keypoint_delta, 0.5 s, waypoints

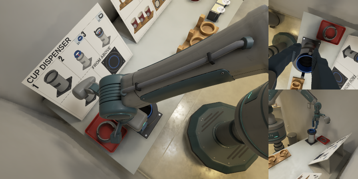R -57 559 102, -1 100 0, -82 -1 57, 38. Base. Camera 755, -7 93 36, 100 7 0

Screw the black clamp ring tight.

R528476526507500553494500447 B500500500
